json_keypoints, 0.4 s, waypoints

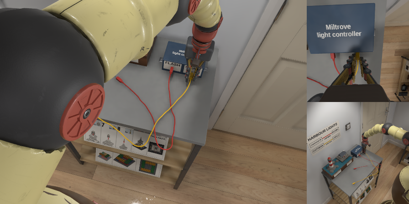R 775 46 46, -1 0 -100, 34 -94 0, 11. Base. Camera 196 -127 789, 45 26 -85, 55 -83 3
{"arm": {"points": [775.9, 45.9, 166.4, 769.3, 60.5, 46.5, 779.9, 31.4, 46.4]}, "base": [0.0, 0.0, 0.000]}

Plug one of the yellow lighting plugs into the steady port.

{"arm": {"points": [786.7, 48.8, 168.7, 785.0, 59.0, 48.7, 791.9, 40.1, 48.7]}}
